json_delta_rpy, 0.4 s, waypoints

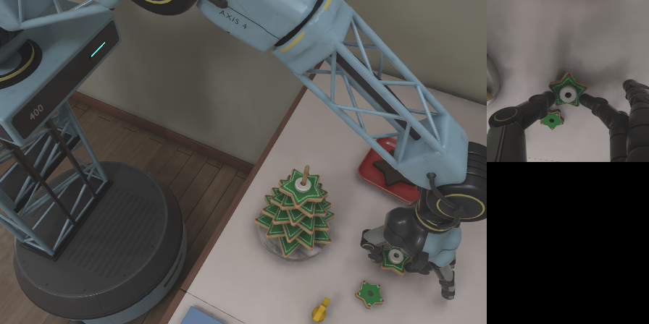R 905 -8 41, 0 0 -100, 100 7 0, 39, tips 0 -32 176, 30 97 176, 0 29 178, -30 98 175. Camera 746 -380 759, -23 54 -81, 92 39 0

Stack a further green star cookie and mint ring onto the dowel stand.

{"arm": {"position": {"x": -3.1, "y": 0.5, "z": 144.0}, "rotation": {"roll": 0.4, "pitch": 0.0, "yaw": 0.0}, "grip": 0.16, "thumb": {"thumb_x": 0.0, "thumb_y": 5.5, "thumb_z": -1.1}, "index": {"index_x": 0.0, "index_y": -0.2, "index_z": 0.1}, "middle": {"middle_x": 0.0, "middle_y": -7.5, "middle_z": -1.7}, "ring": {"ring_x": 0.0, "ring_y": -0.4, "ring_z": 0.2}}}
